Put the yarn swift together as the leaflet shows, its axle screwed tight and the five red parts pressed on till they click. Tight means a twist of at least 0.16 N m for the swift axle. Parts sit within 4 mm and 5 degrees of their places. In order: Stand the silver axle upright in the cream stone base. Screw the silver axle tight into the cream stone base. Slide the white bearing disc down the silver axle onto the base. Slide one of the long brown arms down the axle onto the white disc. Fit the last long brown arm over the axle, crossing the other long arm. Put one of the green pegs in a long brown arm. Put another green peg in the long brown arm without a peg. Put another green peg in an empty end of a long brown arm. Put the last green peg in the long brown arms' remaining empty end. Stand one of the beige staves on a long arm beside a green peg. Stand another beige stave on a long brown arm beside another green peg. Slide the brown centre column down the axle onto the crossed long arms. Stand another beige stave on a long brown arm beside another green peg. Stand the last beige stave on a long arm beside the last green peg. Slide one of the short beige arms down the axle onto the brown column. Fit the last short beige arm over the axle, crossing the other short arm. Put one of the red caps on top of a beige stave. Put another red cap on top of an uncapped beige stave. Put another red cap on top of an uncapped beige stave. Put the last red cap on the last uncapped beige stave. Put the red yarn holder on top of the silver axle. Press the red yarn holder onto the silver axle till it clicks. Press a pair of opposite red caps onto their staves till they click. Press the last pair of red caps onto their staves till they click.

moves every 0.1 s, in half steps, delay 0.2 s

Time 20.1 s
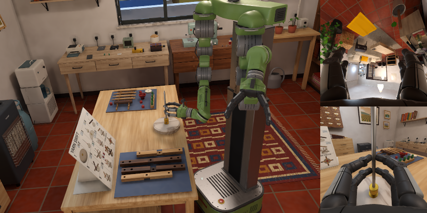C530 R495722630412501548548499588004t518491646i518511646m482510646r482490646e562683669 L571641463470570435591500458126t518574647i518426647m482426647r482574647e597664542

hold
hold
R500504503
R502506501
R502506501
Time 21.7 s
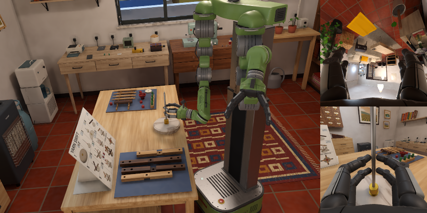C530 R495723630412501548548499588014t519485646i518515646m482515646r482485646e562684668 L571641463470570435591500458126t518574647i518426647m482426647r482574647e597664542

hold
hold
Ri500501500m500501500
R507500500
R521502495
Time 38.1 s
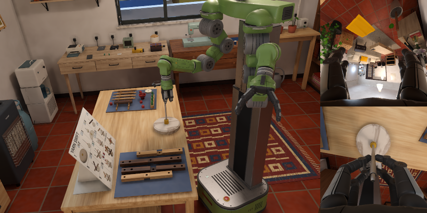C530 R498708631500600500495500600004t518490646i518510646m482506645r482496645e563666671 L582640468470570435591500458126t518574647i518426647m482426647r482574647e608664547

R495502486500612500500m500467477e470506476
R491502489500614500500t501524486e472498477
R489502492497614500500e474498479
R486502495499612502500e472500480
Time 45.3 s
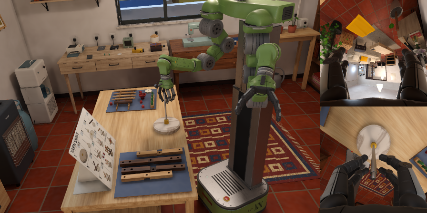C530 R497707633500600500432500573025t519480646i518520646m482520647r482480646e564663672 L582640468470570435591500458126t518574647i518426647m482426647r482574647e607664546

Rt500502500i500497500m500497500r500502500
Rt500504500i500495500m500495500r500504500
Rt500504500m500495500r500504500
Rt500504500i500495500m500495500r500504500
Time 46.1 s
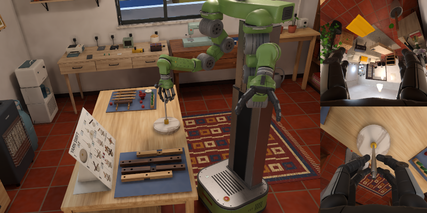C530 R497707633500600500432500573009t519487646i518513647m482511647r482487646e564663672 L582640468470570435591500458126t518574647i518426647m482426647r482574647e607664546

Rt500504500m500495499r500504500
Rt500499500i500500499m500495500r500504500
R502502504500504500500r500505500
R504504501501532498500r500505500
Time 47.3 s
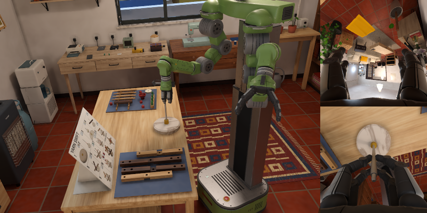C530 R497708628501600500552500585003t518491646i518510645m482503646r482494645e561667670 L582640468470570435591500458126t518574647i518426647m482426647r482574647e607664546

R490500493499614502500e475500480
R488502496499614502500e474500481
R487500498500612500500e471502479 Le497502488
R486500502500614500500e471502479
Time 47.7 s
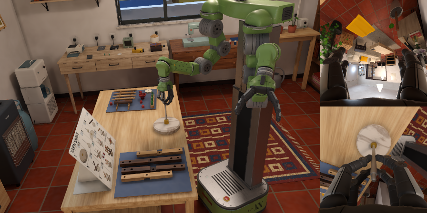C530 R495708626500600499595501530003t518491646i518510645m482503646r482494645e559668668 L582640468470570435591500458126t518574647i518426647m482426647r482574647e607665546

R485500504500614500500e473502483 Le495502489
R487500508500614500500
R487502511499612502500e479498488
R489502515499614502500e484494491
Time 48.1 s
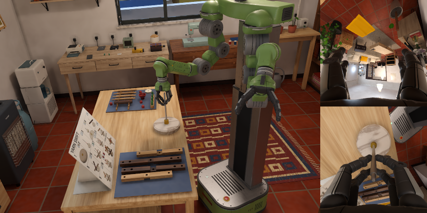C530 R491708626500600500587500451003t518491646i518510645m482503646r482494645e555669667 L582640469470570435591500458126t518574647i518426647m482426647r482574647e608664547

R493500517500614500500e484496491
R494500518500614500500e484502491
R497502518500614500500e489500495
R503502520499614502500e491500496
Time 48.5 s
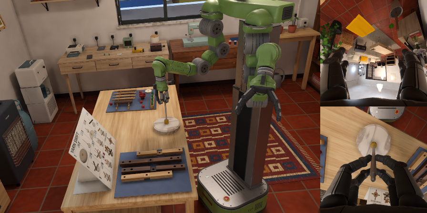C530 R489708629499600501524501403003t518491646i518510645m482503646r482494645e555668667 L583640468470570435591500458126t518574647i518426647m482426647r482574647e608664547

R506502519500614500500e495500496
R509502519500614500500e497500498
R512502518500614500500e497500498
R514502515499614502500e500500497
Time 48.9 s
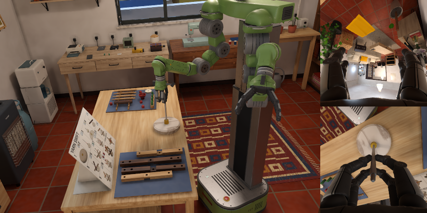C530 R489708633500600501446501416003t518491646i518510645m482503646r482494645e556668669 L582640469470570435591500458126t518574647i518426647m482426647r482574647e608664547

R516502512499614502500e500500497
R519502508500614500500e500504497
R518502506498612499500e498510496
R516502504498600499500e493516493 Le495502486
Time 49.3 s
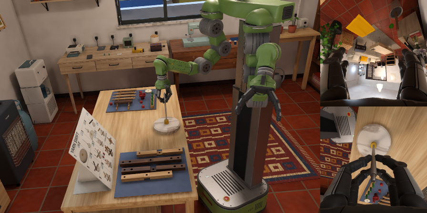C530 R493708635500600501400500492003t518491646i518510645m482503646r482494645e559669670 L583640469470570435591500458126t518574647i518426647m482426647r482574647e608664547

R513500502500582500500
R509500501500548500500
R505500504500518500500
hold
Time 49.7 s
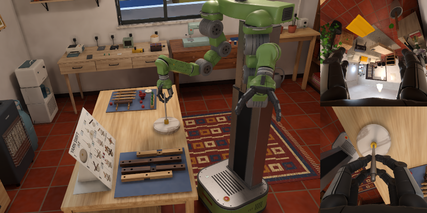C530 R495708635501600500408501539003t518491646i518510645m482503646r482494645e560671671 L582640468470570435591500458126t518574647i518426647m482426647r482574647e608664547

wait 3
Rt500513494i499482492m500481490r500518491
Rt499500500i500499500m500499500r500501500
Rt500499500i500501500m500501500r500499500
Rt500499500m500501500r500499500
Rt501499499i500501499m500501499r500499499
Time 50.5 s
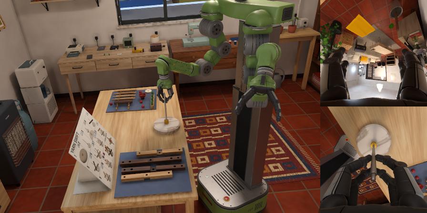C530 R495708635501600501408501539008t518488646i518512646m482506646r482491646e560671671 L582640468470570435591500458126t518574647i518426647m482426647r482574647e608664547

Rt500498499i500502499m500502499r500498499
Rt500491500i500509500m500512500r500490500
Rt500491501i500510501m500513501r500489501
Rt500495501i500506501m500511501
hold
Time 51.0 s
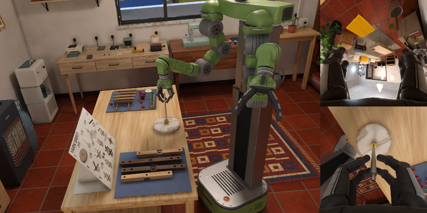C530 R495708635501600501408501539022t518481646i518519646m482514646r482484646e560671671 L582640468470570435591500458126t518574647i518426647m482426647r482574647e608664547

R499502504499484502500m500503500
R494500505499454502500i500499500
R489500505500422500500
R485500504500402500500
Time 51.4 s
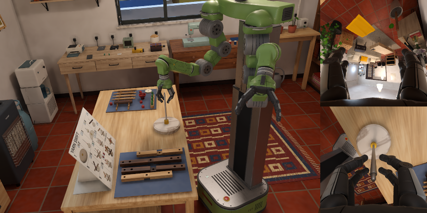C530 R494708635500600500403500526025t518480647i518521646m482520647r482480647e560671671 L582640468470570435591500458126t518574647i518426647m482426647r482574647e608664547

R484500501499392502500
R485500497499386502500e479476488
R487500493500386500500
R491500491500388500500
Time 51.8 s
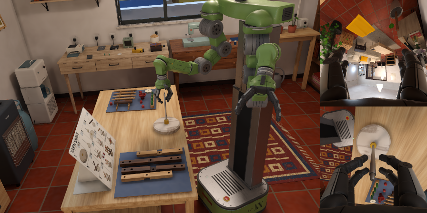C530 R490707634500600501417500444024t518480647i518520646m482521647r482480647e558667670 L582640468470570435591500458126t518574647i518426647m482426647r482574647e608664547

R494502491500388500500
R497500488498386499500
R498500486498388499500
R502502487499388502500
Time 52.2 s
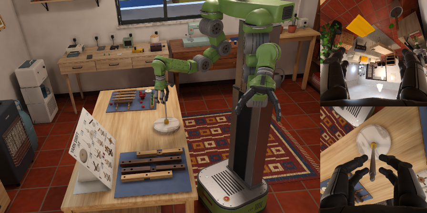C530 R489707631500600500474501403024t518480647i518520646m482521647r482480647e557662669 L582640468470570435591500458126t518574647i518426647m482426647r482574647e608664547

R505502489499388502500
R508500489500386500500e486496485
R511500491500386500500e486504485
R516502492500386500500e492504487
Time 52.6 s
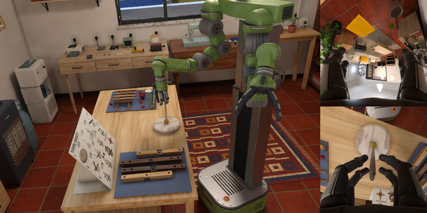C530 R489707627500600500552500415024t518480647i518520646m482521647r482480647e556660668 L582640468470570435591500458126t518574647i518426647m482426647r482574647e608664547

R518500496500388500500e495500489
R518502498500388500500e496502492
R519502504498388499500e497506493
R520502507498386499500e497506493
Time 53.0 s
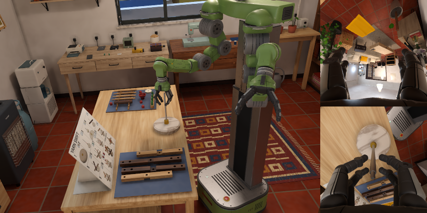C530 R493707625500600500600500490024t518480647i518520646m482521647r482480647e558661668 L582640468470570435591500458126t518574647i518426647m482426647r482574647e608664547

R517502510500386500500e499504494
R516500512500388500500e498502496
R515502513500388500500e498504496
R514500515500386500500e498504496
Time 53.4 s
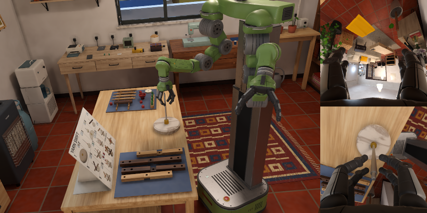C530 R496707627500600500576500565024t518480647i518520646m482521647r482480647e561661669 L582640468470570435591500458126t518574647i518426647m482426647r482574647e608664547

R512502518500386500500e497502498
R506502522500386500500e497502498
R504502522500388500500e492506494 Le497502488
R499502522500386500500e489502495
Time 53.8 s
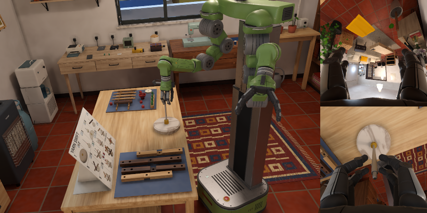C530 R498707630500600500504500600024t518480647i518520646m482521647r482480647e563662671 L582640468470570435591500458126t518574647i518426647m482426647r482574647e608664547

R496502519500394500500e486498492
R496500516500408500500e484492491
R496500512500434500500
R499500509500468500500
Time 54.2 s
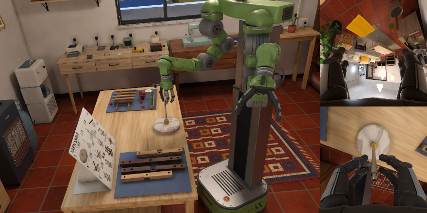C530 R497707633500600500443500582024t518480647i518520646m482521647r482480647e564662672 L582640468470570435591500458126t518574647i518426647m482426647r482574647e608664547

hold
R502502504500500500500
hold
Rt500505500i500496500m500495500r500505500
hold
Rt500505500i500496500m500495500r500505500
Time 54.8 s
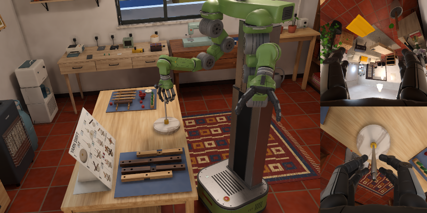C530 R497707633500600500432500573022t518481647i518520646m482520647r482481647e564661672 L582640468470570435591500458126t518574647i518426647m482426647r482574647e608664547

Rt500505500i500496500m500495500r500505500
Rt500505500i500496500m500495500r500505500
Rt500505500i500496500m500495500r500505500
Rt500505500i500496500m500495500r500505500
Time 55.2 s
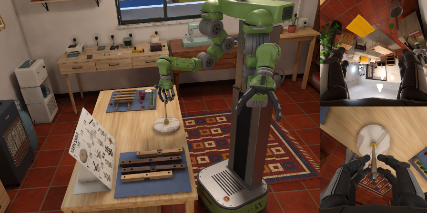C530 R497707633500600500432500573010t518488647i518514646m482513647r482487647e564661672 L582640468470570435591500458126t518574647i518426647m482426647r482574647e608664547

Rt500500499i500496500m500495500r500505500
R505502504500516500500t500500499i500501500m500494500r500506500
R507504500498546499500t500503499i500498499m500498499r500502499
R508504496498576499500t500514495i500485493m500486492r500514492
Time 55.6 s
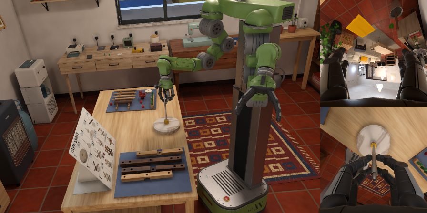C530 R497707633500600500432500574008t518489647i518513647m482508647r482492647e564661672 L583640468470570435591500458126t518574647i518426647m482426647r482574647e608664547

R509502491500598500500t500522489i500471484m500473483r500527483
R507502490500608500500t500527484i500463477m500466476r500534476
R504502488500612500500m500467477r500533477
R500502490500614500500i500465478
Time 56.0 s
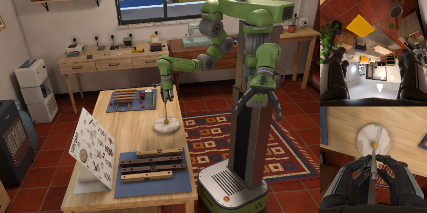C530 R498708630500600500493500600003t518491646i518511646m482505645r482495645e563665671 L582640468470570435591500458126t518574647i518426647m482426647r482574647e608664547

R497502490500614500500e474512479
R494502491500614500500e474502479
R493504493500614500500e475498480
R491502496500612500500e474500481
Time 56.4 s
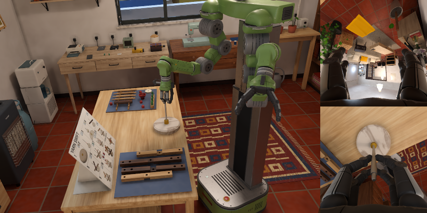C530 R497708627500600500568500573003t518491646i518510646m482505645r482496645e560668669 L582640468470570435591500458126t518574647i518426647m482426647r482574647e608664547

R488502499500612500500e474500481
R486502502498614499500e472502480
R486502505500614500500e471502482 Le495502486
R487502508500614500500e476498485
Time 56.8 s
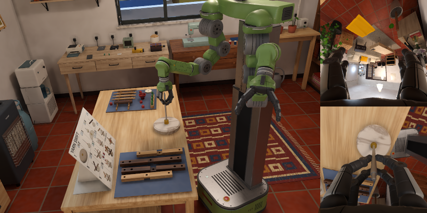C530 R493708626500600500600500501003t518491646i518511646m482505645r482496645e557668668 L582640468470570435591500458126t518574647i518426647m482426647r482574647e608664547

R487502511500614500500e476500485 Le495500489
R489502515500612500500e479502488
R491502516500612500500e483500490
R493502517499612502500e486496492
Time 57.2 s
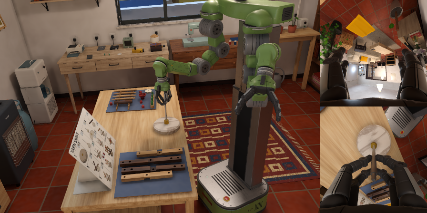C530 R490708627500600500577501436003t518492646i518511646m482505645r482496645e555668667 L582640468470570435591500458126t518574647i518426647m482426647r482574647e608664547

R496502519499612502500e489498495
R500502520500614500500e491500496
R503502520500614500500e492500497
R506502519500612500500e497500498
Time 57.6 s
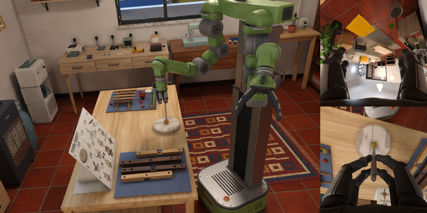C530 R489708630499600501506501400003t518492646i518511646m482505645r482496645e555668668 L583640469470570435591500458126t518574647i518426647m482426647r482574647e608664548

R510502517500612500500e498500499
R513502517500614500500e501500498
R514502515500614500500e501502498
R516502512500614500500e501504498
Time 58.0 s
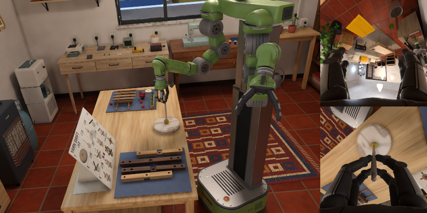C530 R490708634500600501425501434003t518492646i518511646m482505645r482496645e557668669 L583640468470570435591500458126t518574647i518426647m482426647r482574647e608664548

R517502507500612500500e502508497
R516502504500606500500
R515500503500592500500
R510500503500566500500
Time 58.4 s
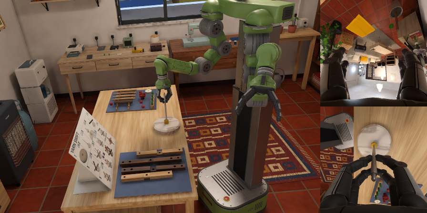C530 R493708635501600500400501498003t517491646i518511646m482505645r482496645e560669671 L583640468470570435591500458126t518574647i518426647m482426647r482574647e608664548

R505502504500532500500t501526484i499465478
Rt501521488i499472485m500475484r500525484
Rt501522488i498472484m500474483r500526483
Rt501524486i498468481m500471481r500529480
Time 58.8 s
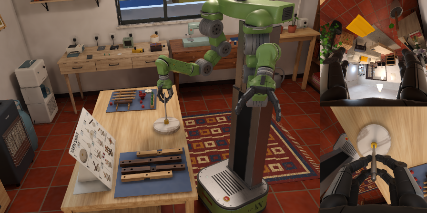C530 R495708635501600500407501537003t518491646i518511646m482505645r482495645e560671671 L583640468470570435591500458126t518574647i518426647m482426647r482574647e608664548

Rt500513494i499483492m500484492r500516492
Rt499500500i500499500m500499500r500501500
Rt500499500i500501500m500501500r500499500
Rt500499500i500501500m500501500r500499500
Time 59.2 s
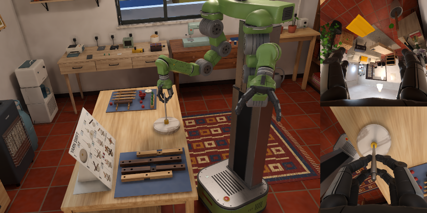C530 R495708635501600500407501536005t518490647i518511646m482506646r482495646e560671671 L583640468470570435591500458126t518574647i518426647m482426647r482574647e608664548

Rt500499499i500502499m500501499r500499499
Rt500498499i500503499m500502499r500498499
Rt500492499i500509500m500510500r500490500
Rt501490500m500511501r500488501
Rt501494500i500505501m500510501
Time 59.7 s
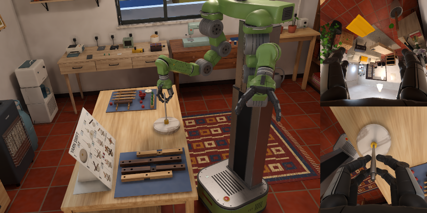C530 R495708635501600500407501536014t518486646i518516646m482510645r482490645e560671671 L582640468470570435591500458126t518574647i518426647m482426647r482574647e608664548

Rr500494501
R499500504499484502500
R494498505499452502500
R488498506500420500500
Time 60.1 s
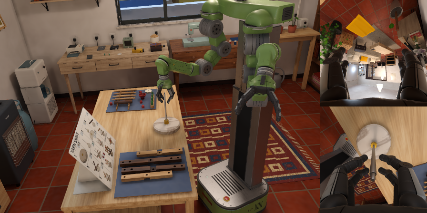C530 R495708635500600500404500528026t519479646i518521646m482520646r482480647e560671671 L582640468470570435591500458126t518574647i518426647m482426647r482574647e608664548

R485498504500400500500
R484498501499390502500
R487500498499386502500
R490502493500384500500e479472485 Le495504486
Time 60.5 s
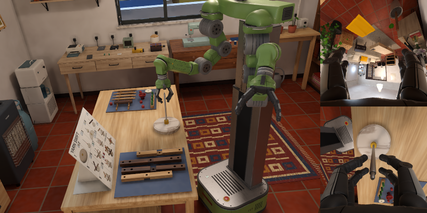C530 R491707635500600500405500467025t519479646i518521646m482520646r482480647e559668670 L582640468470570435591500458126t518574647i518426647m482426647r482574647e608664548

R491502489500384500500
R492500487499384502500
R497502488499386502500
R499500487500386500500
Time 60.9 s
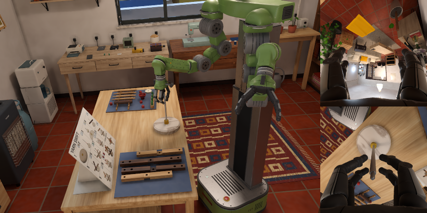C530 R489707632500600500461500408025t519479646i518521646m482520646r482480647e557663669 L582640468470570435591500458126t518574647i518426647m482426647r482574647e608664547

R502500487500386500500
R507500487499384502500e484496484
R511502488500384500500e488504486
R513502492500384500500e489504487
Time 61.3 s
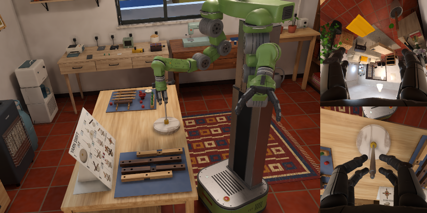C530 R489707628500600500541500409025t519479646i518521646m482520646r482480647e556660668 L582640468470570435591500458126t518574647i518426647m482426647r482574647e608664547

R516502494498384499500e491502489
R518502498498386499500e494506491
R519502501500386500500e496504492
R518500503500384500500e497502493
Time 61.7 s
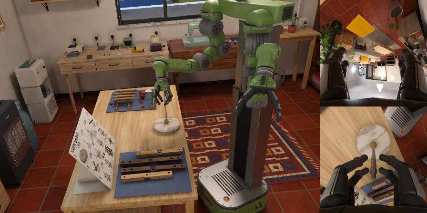C530 R492707626500600500598500479025t519479646i518521646m482520646r482480647e558661668 L582640468470570435591500458126t518574647i518426647m482426647r482574647e608664547

R520502507500384500500e499504494
R519504511500384500500e501506496
R517504514500384500500e500504497
R513502517500386500500e498502496
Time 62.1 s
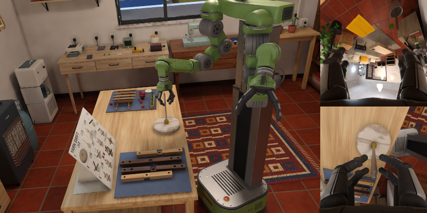C530 R496708626500600500587500550025t519479646i518521646m482520646r482480647e560662669 L582640468470570435591500458126t518574647i518426647m482426647r482574647e608664547

R512502518498386499500e497502498
R509500519498384499500e495502496
R505500521500384500500e494506495 Le497502488
R502500521500392500500e492500494
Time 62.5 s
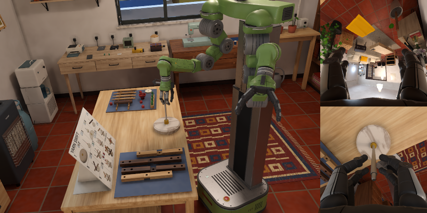C530 R498707630501600500512500599025t519479646i518521646m482520646r482480647e563662671 L582640468470570435591500458126t518574647i518426647m482426647r482574647e608664547

R499500519500406500500e487500493
R499500514500432500500e487500491
R500502510500468500500e485502489
R501502506500492500500e485500489
